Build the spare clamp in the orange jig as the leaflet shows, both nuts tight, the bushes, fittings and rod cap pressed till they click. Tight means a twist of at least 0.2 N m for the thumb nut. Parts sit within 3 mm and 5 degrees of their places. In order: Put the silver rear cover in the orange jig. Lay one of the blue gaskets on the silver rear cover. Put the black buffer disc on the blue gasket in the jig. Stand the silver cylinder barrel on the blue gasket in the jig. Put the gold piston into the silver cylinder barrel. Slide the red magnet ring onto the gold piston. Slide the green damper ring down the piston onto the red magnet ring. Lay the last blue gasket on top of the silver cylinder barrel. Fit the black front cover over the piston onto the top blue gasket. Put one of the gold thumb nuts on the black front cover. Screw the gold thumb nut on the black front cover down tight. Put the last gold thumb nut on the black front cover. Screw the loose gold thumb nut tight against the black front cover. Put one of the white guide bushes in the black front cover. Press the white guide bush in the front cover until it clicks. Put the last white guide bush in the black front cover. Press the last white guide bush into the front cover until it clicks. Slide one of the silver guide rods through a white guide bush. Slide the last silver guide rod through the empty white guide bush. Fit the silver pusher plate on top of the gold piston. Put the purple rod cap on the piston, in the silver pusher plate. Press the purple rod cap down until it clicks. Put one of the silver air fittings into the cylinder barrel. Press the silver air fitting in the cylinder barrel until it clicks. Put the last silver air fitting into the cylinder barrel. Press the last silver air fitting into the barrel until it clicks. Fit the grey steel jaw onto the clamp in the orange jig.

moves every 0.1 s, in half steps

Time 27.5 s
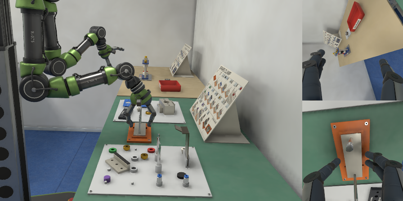C517 R491615525500600500400500500059t500462646i512538647m488538647e392571499 L449571698556550566468587462126t500575645i512426647m488426647e374571610

hold
R501490526t500498500i500501500m500501500
R502480557
R505466593
R505458619
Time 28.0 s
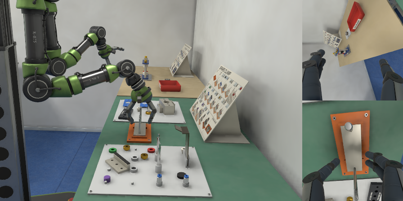C517 R492613530500600500400500500061t500460646i512538647m488538647e396571499 L449571697556550566468587462126t500575645i512426647m488426647e374571610

R504454633
R505452641
R503450642
R503450642
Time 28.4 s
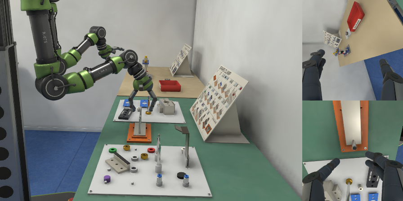C517 R493606552500600500400500500061t500460646i512538647m488538647e407570506 L449571698556550566468587462126t500575645i512426647m488426647e374571610

R503450642
R505450641
R505450641500500502500
R505450641
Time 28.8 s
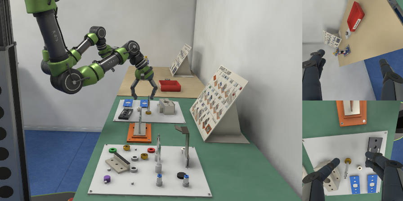C517 R494597578500600500400500500061t500460646i512538647m488538647e418567519 L449571698556550566468587462126t500575645i512426647m488426647e374571610

R504454644
R504462644
R504482646
R503504642
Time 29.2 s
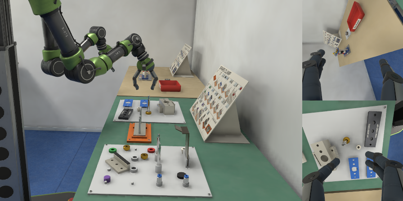C517 R495591601499600499400499501061t500460646i512538647m488538647e427560536 L449571698556550566468587462126t500575645i512426647m488426647e374571610

R501540630
R501572616
R500600598
R499612582
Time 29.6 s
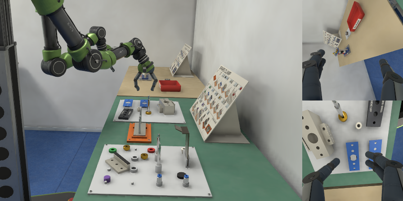C517 R496599620499600499400499501061t500460646i512538647m488538647e431551550 L449572698556550566468587462126t500575645i512426647m488426647e374571610

R499604559
R497584539
R497554519
hold
